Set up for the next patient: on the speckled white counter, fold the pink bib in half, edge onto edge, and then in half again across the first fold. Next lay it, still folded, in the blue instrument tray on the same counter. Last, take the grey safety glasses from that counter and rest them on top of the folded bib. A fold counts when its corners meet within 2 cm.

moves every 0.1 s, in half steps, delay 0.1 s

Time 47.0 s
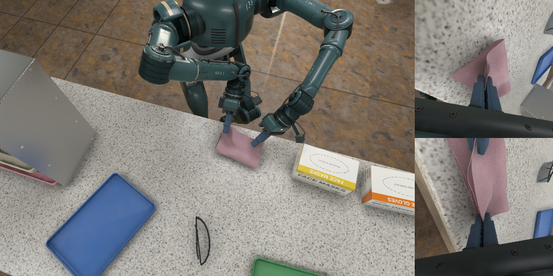C564 R514717364481575437478434428003e464638372 L539718350442575469434434465002e606659431

L503504503
hold
L500500500
hold
R502502500 L502502500
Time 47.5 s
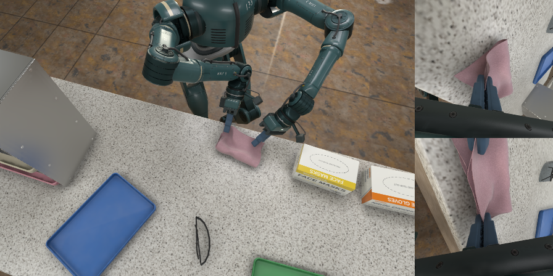C564 R515718365481575437478434428003e467638372 L539719352441575469434434465002e607660432

R502506501 L502506501
R503508503 L505510503
R503508503500500500509 L502508501500500500510
R501502498 L498500499
R498494492500500500520 L493494497500500500519
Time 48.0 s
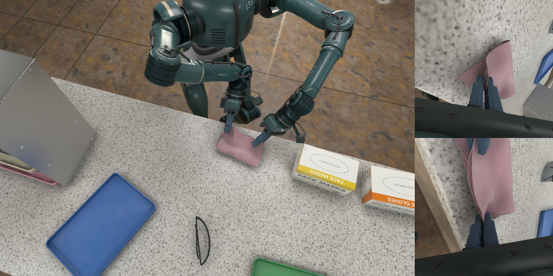C564 R515719365481575437478434428004e468639372 L540721352441575470434434465004e607660432

R495490489 L491490496
R496490493500500500505 L493490496500500500504
R501494504 L502494501
R506498515 L514498507
R510500526 L526500512
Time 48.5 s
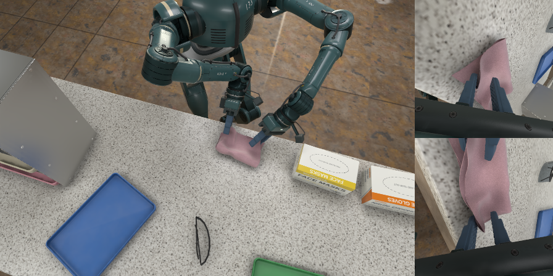C564 R515718365481575437478434428026e466638372 L539719351441575469434434465025e606659432

R509498531500500500503 L530500515500500500504
R510498533 L532498515
R510498533 L530498515
R509500531 L526498514
R507500523 L521498511
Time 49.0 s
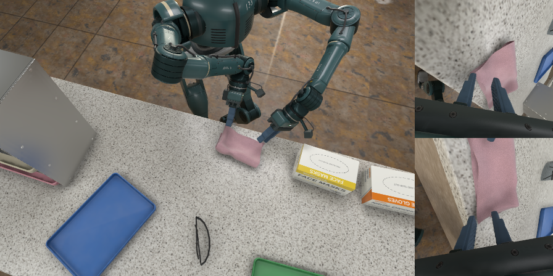C564 R517717373481575437478434428029e472638373 L547719356441575469434434465029e612659436

R505500513 L512500506
hold
hold
L500500500
R500498498500502500505 L502498501
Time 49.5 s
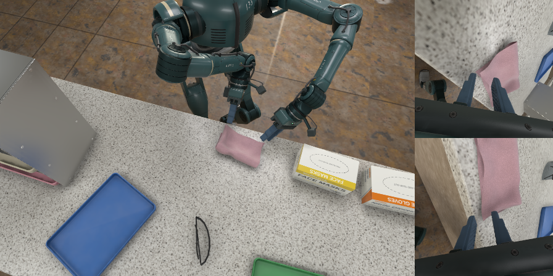C564 R518717375481575437478434428029e475638374 L549719357441575469434434465029e614659438

R501494496499508494500e499492502 L512494506
R502490491494518485508 L525490511
R504482483492534473500 L548480522
R506478474487546462509 L571472531
R507478468486554456500 L582468534
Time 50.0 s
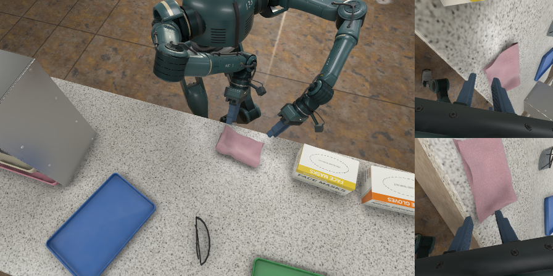C564 R519715373480575437461435435041e474637374 L555716359441575469434434465029e618658442

R508480463485558454509 L584470536e539486554
R508486457483562453500 L588470535e538490557
R510492456483560453509 L588470535e533494554
R513498452482560451500 L586472535e531500552
R513504450483560453508 L579474531e525502545
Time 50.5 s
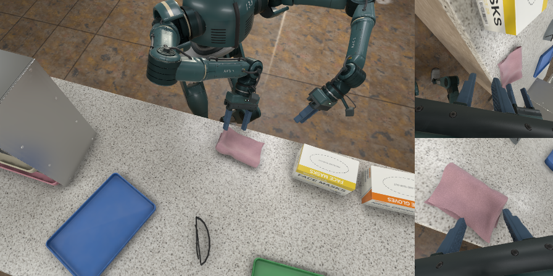C564 R521710362479575438409461484068e469639372 L580707370441575469434434465029e629655458

R510508448483556455500 L559482523e516500531
R511510452484550459503 L538490514
R507510461488538468500 L518496506
R506508474493526479500 L505498503500502500500
R503504487496512491500
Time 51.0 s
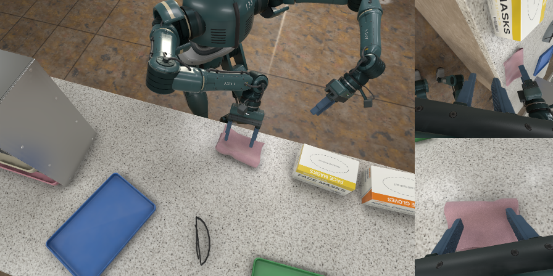C564 R524713350478575438405497530079e467645370 L592704375441575469434434465029e633655466

L500500500
R500500500500500500500
hold
R500502500
R500512500
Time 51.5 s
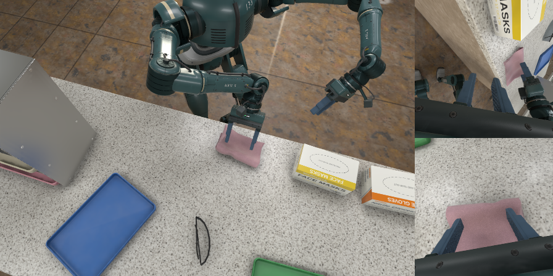C564 R524713349478575438406500533079e467646369 L592703375441575470433434466029e633655465

R500524500e508506498
R500532498
R500534498
R500530500
R501522506
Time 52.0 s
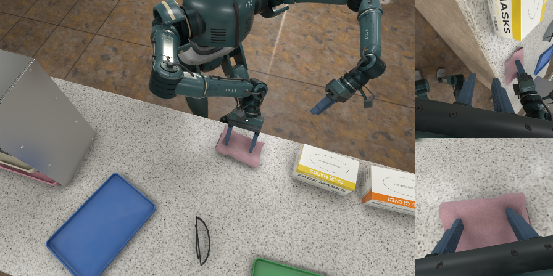C564 R524720348478575438406500533079e469648369 L592704375441575470433434466029e633655465

R507512523500496500500
R512506540500494500500
R513506548502494500500
R514506550502494500500
R516504550502492501500
